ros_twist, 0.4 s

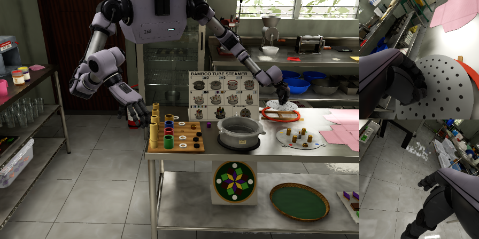R 481 -311 333, 0 0 -100, 82 57 0, 96, tips 15 -12 123, 26 105 124, 5 106 125, -16 106 122, -40 102 103. L 210 747 95, 0 0 -100, 16 -99 0, 14, tips 15 -33 124, 22 -62 125, 5 -60 125, -12 -41 57, -27 -38 52. Base. Camera 1437 -664 806, -79 45 -43, 49 87 0

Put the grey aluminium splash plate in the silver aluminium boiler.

right_twist: {linear: {x: 0.000, y: 0.000, z: 0.000}, angular: {x: 0.00, y: 0.00, z: 0.00}}
right_gripper: {position: 0.096}
right_thumb: {thumb_x: 0.000, thumb_y: 0.000, thumb_z: 0.000}
right_index: {index_x: 0.000, index_y: 0.000, index_z: 0.000}
right_middle: {middle_x: 0.000, middle_y: 0.000, middle_z: 0.000}
right_ring: {ring_x: 0.000, ring_y: 0.000, ring_z: 0.000}
right_little: {little_x: 0.000, little_y: 0.000, little_z: 0.000}
left_twist: {linear: {x: 0.000, y: 0.000, z: 0.000}, angular: {x: 0.00, y: 0.00, z: 0.00}}
left_gripper: {position: 0.000}
left_thumb: {thumb_x: 0.000, thumb_y: 0.005, thumb_z: 0.004}
left_index: {index_x: 0.000, index_y: -0.003, index_z: 0.001}
left_middle: {middle_x: 0.000, middle_y: 0.000, middle_z: 0.000}
left_ring: {ring_x: 0.000, ring_y: -0.002, ring_z: -0.003}
left_little: {little_x: -0.001, little_y: -0.003, little_z: -0.002}
cmd_vel: {linear: {x: 0.055, y: -0.032}, angular: {z: -0.014}}
